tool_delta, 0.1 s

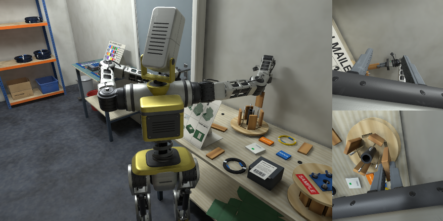R 589 590 1376, -2 100 2, 80 1 60, 11. L 111 450 1365, 79 0 61, 26 -91 -34, 62. Base. Camera 1620, -1 46 89, 100 2 0

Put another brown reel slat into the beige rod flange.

R499500523500500500489 B500500500
